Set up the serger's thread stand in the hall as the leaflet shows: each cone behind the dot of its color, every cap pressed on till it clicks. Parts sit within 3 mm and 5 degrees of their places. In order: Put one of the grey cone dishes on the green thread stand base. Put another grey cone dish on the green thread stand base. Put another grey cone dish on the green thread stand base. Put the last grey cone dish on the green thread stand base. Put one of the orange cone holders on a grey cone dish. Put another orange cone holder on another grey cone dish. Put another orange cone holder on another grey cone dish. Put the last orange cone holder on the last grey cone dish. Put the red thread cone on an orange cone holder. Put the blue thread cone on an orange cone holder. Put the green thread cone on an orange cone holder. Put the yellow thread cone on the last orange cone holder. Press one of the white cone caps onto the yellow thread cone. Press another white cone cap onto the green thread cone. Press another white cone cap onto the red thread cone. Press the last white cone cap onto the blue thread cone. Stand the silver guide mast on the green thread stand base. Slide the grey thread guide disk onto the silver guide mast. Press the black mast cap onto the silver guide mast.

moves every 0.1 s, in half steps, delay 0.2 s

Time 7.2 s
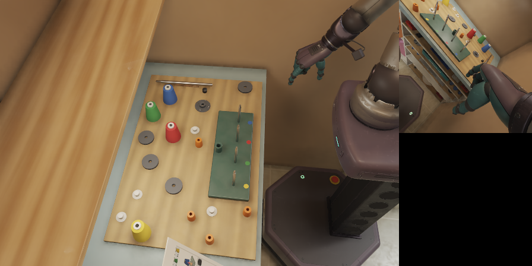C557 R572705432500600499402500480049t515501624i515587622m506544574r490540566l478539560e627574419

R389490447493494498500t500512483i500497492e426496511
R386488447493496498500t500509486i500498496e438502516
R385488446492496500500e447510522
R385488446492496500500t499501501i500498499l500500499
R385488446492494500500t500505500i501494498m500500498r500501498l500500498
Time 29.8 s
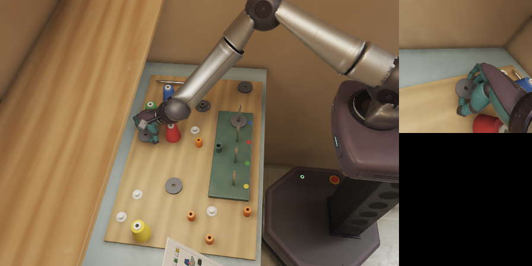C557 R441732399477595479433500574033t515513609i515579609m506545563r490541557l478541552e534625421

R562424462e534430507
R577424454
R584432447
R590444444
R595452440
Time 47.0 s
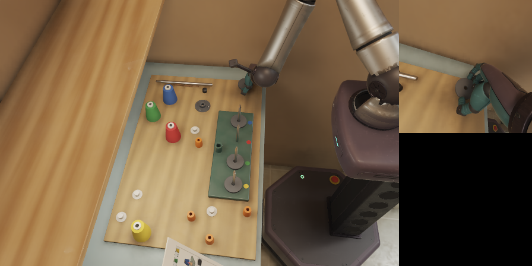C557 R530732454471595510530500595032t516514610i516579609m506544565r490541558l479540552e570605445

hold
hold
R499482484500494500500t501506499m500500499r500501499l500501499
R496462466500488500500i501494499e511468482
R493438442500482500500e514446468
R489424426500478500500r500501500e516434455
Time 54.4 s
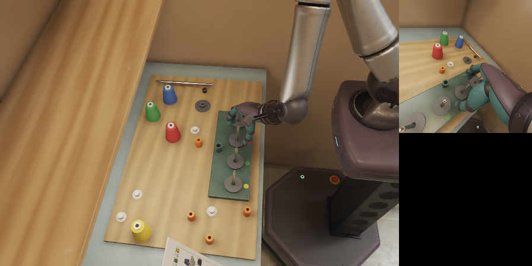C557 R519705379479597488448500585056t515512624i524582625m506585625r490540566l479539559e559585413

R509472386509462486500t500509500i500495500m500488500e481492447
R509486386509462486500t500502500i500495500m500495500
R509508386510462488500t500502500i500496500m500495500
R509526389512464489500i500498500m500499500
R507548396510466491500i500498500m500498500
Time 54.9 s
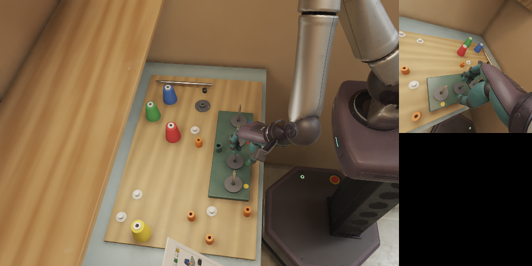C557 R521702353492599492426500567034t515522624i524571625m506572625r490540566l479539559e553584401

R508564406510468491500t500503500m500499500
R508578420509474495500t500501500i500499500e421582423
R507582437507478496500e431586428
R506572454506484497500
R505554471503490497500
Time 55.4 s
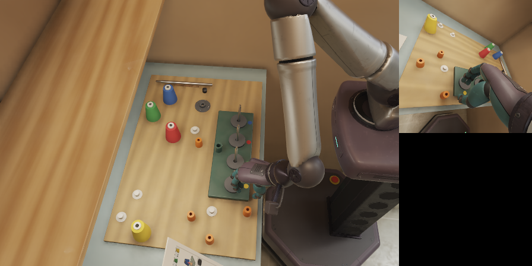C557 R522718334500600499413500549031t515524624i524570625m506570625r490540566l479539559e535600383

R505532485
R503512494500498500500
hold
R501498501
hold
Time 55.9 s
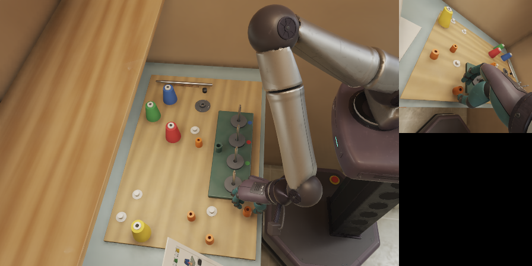C557 R523723331500600500411500546031t515524624i524570625m506570625r490540566l479539559e531607377

R501500501
R501512501499500501500
R503528503
R503538503
R503538503
R501524501
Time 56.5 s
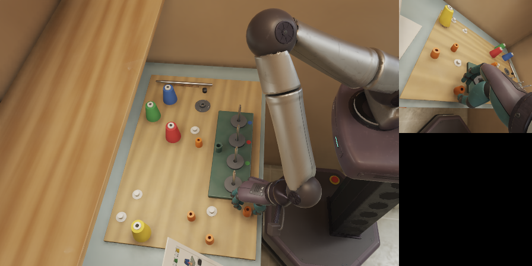C557 R523728331500600500411500546031t515524624i524570625m506570625r490540566l479539559e529610376

hold
hold
Rt500505500i500496500m500496500
Rt500512500i500489500m500488500
Rt500506500i500494500m500494500
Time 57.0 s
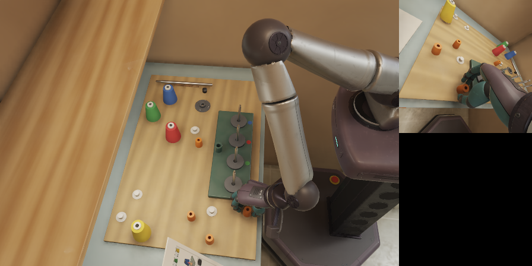C557 R523731331500600499411500546026t515526624i524568625m506568625r490540566l479539559e528613375

Rt500505498m500498499r500500499
Rt501509497i499498499m500498498r500500497l500500498
Rt501514496i499495498m500495498l501500497
Rt501512497i499494498r500500497
Ri499493498m499493498r500500497l501501498
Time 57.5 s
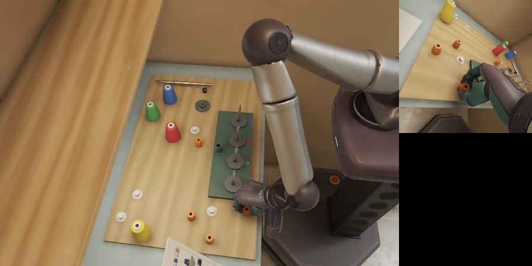C557 R523731331500600499411500546016t515532624i524564625m507564625r490540563l479539557e528613375

Rl500500498
Rr500500497l500500498
Rt501512496l500500498
R501488501r500501497l500501498
R501478501
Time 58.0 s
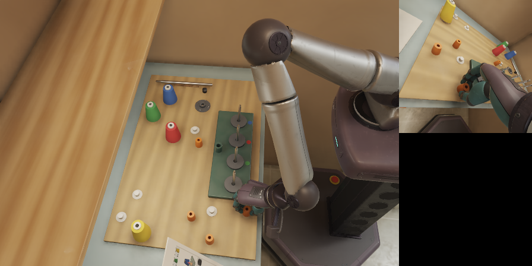C557 R523731331500600499411500546016t515532624i523563625m506563625r491540559l479540554e528613375

R503470503r499501498l500501498
R503470503
R501480501
Rt501512497r500501499l500501499
R503496500
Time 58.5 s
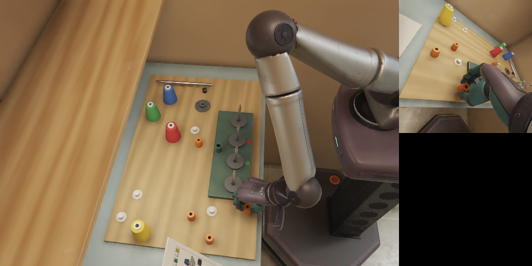C557 R523725331500600499411500546016t515532624i523563625m506563625r490541557l478541552e530608376

hold
hold
R497478514500506500500e508488517
R490454525500512500500e520466533
R484426539500518500500e536442551
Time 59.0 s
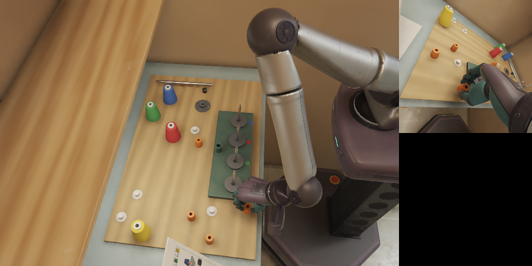C557 R523724331500600500412500547016t515532624i523563625m506563625r490542556l478542551e530607377

R481410547500522500500e551426559
R478404556500526500500e563424562
R476408560500528500500e565430559
R478428559500528500500
R479450554500526500500
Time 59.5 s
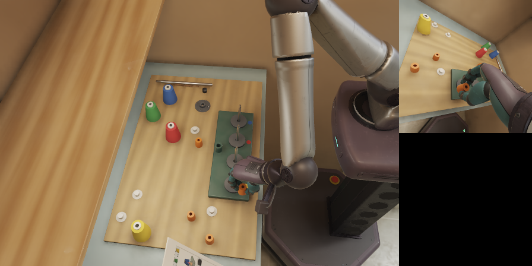C557 R518706342500600499421500562016t515532624i523563625m506563625r490542556l478542551e542592390

R483478546500522500500
R486498538500518500500
R492506524
R497504511
hold
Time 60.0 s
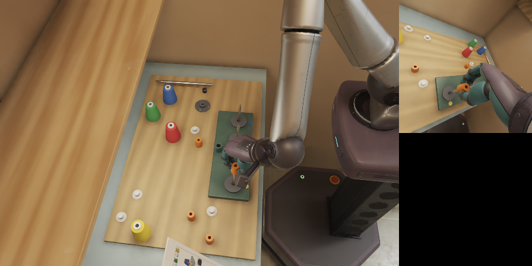C557 R514700352500600499432500574016t515532624i523563625m506563625r490542556l478542551e547588396

R501500501501500501500
hold
hold
R506506503
R507514502
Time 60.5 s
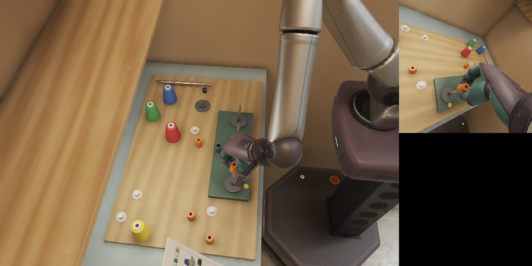C557 R513701352499600500432500574016t515532624i523563625m506563625r490542556l478542551e547588395

R507522502
R504524502
R503524503
R503526503
R501538501
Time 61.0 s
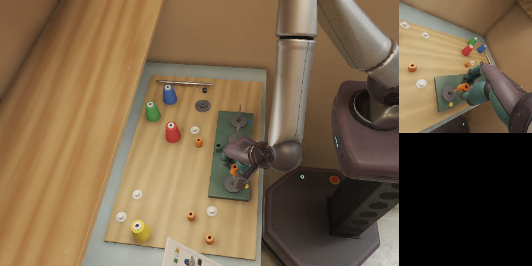C557 R514705352499600500432500574016t515532624i523563625m506563625r490542556l478542551e544591394

R503554500
R503568500
R501570501e455560487
R501562501
R503548503
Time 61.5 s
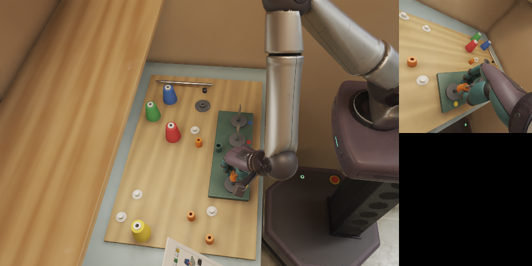C557 R514719352500600500432500574016t515532624i523563625m506563625r490542556l478542551e536600391

R504528502
hold
hold
hold
hold
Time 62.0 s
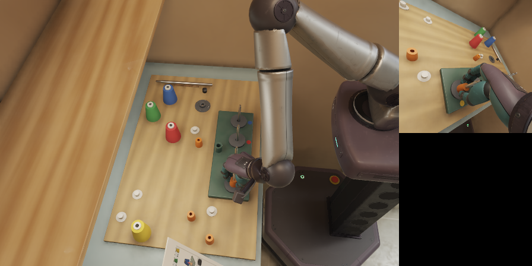C557 R514724352499600500432500574016t515532624i523563625m506563625r490542556l478542551e532606390

hold
Rt500506498i499496499m500497499
R501492501t500499500i500499500m500499500
R501468501t500498500i500502500m500502500
R501438501t500496500i500504500m500504500
R499412499500498500500t500493500i500507500m500507500r500499502l500499501
R493402495500494500500i500505500r500497503l501497503
R484420488500486500500r500499506l500499504
R474448481500478500500m501500500r500500504l500499503e528472518
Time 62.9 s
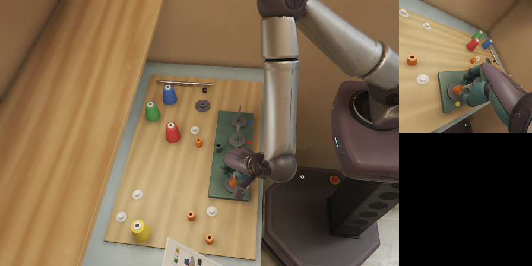C557 R514713352499600500432500573028t515526624i524569625m506569625r490541557l478541552e540595393

R460488471500468500500r500500503l500501504
R451516464500462500500r500500502
R445538461500456500500r500500502l500500502
R444544459500456500500r500500502l500500501
R445546458500454500500r500500502
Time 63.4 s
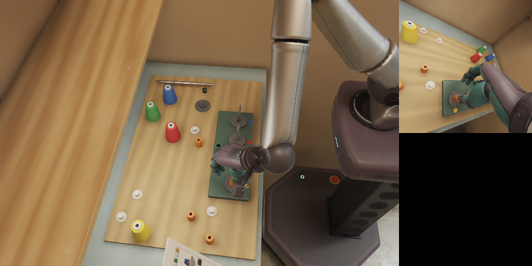C557 R506707346500600500418500557032t515523624i524570625m507570625r490540563l478541557e540595394

R445544458499454501500r500500502l501500501
R444540459499454501500
R442536458499454501500
R444532459499456501500l500499501
R448530461499458501500e477540502
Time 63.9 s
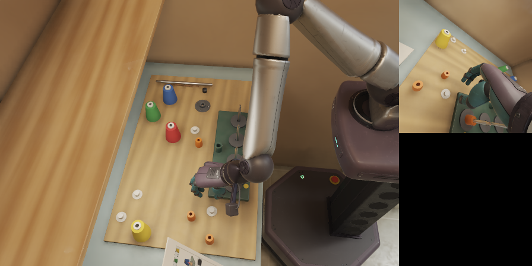C557 R492717336500600500403500525032t515523624i524570625m507570625r490540566l479540559e534604393

R459524470499466501500
R470516479499474501500
R485508489
R493502495
hold
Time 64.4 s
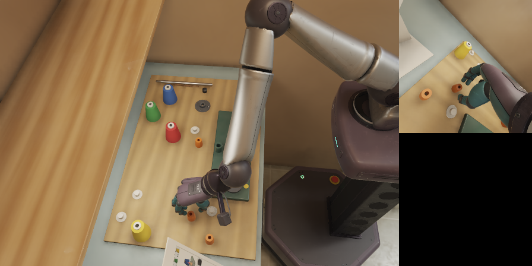C557 R482723329500600500400500497032t515523624i524570625m507570625r490540566l478539560e530610393

hold
hold
R503514503500498500500
R501530501
R501540501
R501536501
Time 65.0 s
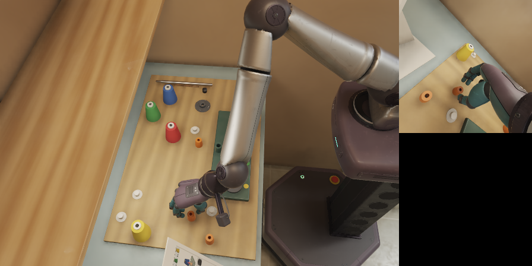C557 R482726328500600500400500495032t515523624i524570625m507570625r490540566l478539560e529612393

R503524500
hold
hold
Rt500506500i500495500m500494500
Rt500512500i500489500m500488500
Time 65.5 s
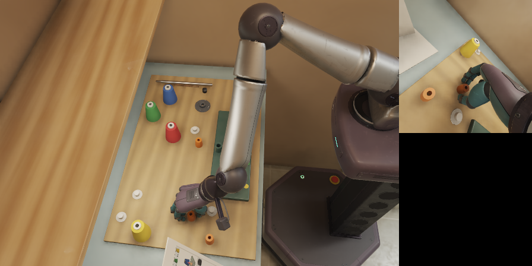C557 R481731328500600500400500495032t515523624i524570625m507570625r490540566l478539560e527616392

Rt500506500i500493500m500495500
Rt501504499i500498499m500498499l500500499
Rt501509497i499498499m499496498r500500497l501500497
Rm499496498
Rt501509498i499496499m500495498r500500497l501501497
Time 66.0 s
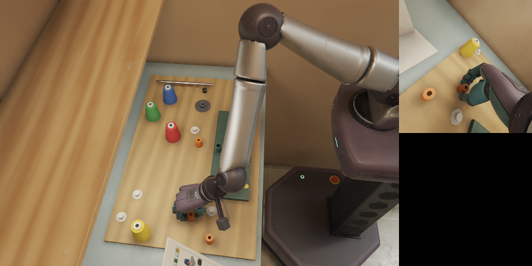C557 R481731328500600500400500495018t515531624i524564625m506563625r490540565l479539558e527616392

Rt500508498m500494498r500500497l501500498
Ri500495499r500500497l500500498
Rm500495498r500500497l500500498
R503496503
R503486503i499496499r500501497l500501498
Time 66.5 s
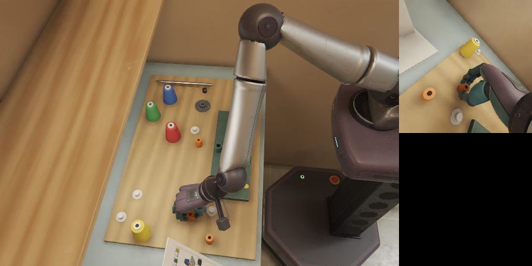C557 R481731328500600500400500495017t515531624i524563625m506563625r490540560l479540554e527616392

R501476501
R503470500e510482507
R503470500r499501499l500501499
R501478501
hold
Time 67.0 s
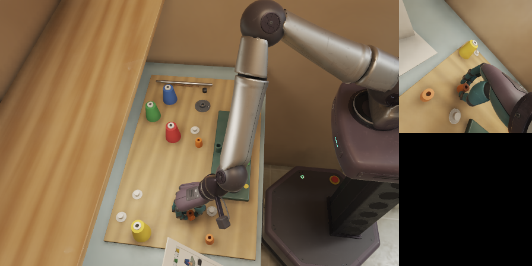C557 R482726328500600500400500495017t515531624i523563625m506563625r490541557l478541552e529613393

Rr500501499l500500499
hold
hold
R515482519500508500500
R528464537500516500500
R546444556500524500500
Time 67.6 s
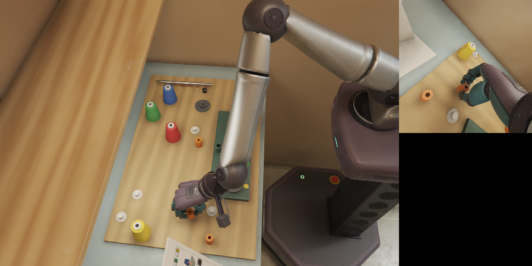C557 R482725329500600500400500497017t515531624i523563625m506563625r490542556l478542551e530611393

R555432566500530500500
R559426573500532500500t500510497m500494498r500501500e558426536
R563424578500534500500t500511497i499495498e566424537
R566432583499536499500t500512496i499494498m499493497
R569440586500538497500
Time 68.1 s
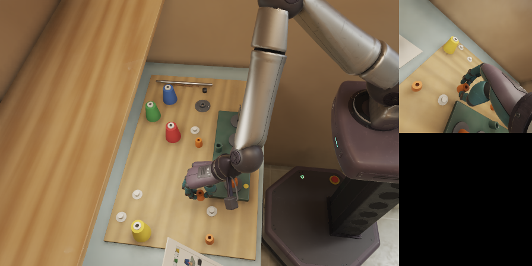C557 R493710343499600500402500519016t515531624i523563625m507563625r490543556l478541551e541596400

R571452589501542499500
R574462589501542499500
R571474587500540500500e567454517
R566484581500536500500e559466517
R552498566501530499500e535482514
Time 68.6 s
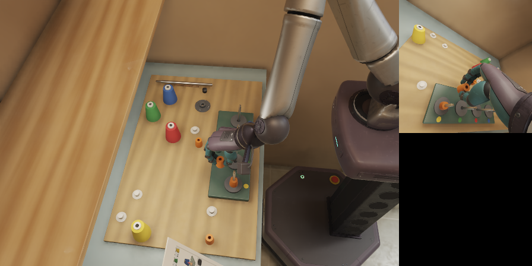C557 R507700361500600500411500545016t514531624i523563625m506563625r490543556l478541551e558581405

R538510547501522499500e512494508
R520512525
Rt500508498i500497499m500495498
hold
R504498502
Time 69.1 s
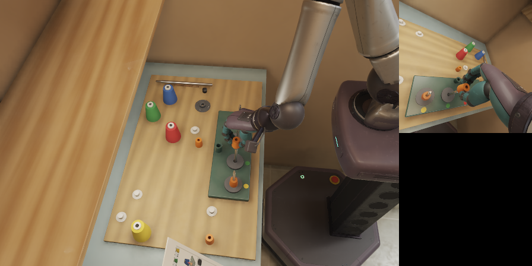C557 R516701372500600500420500561016t514531624i523563625m506563625r490543556l478541551e562579407

hold
R503500500
R503508500
R504516499
R504522499
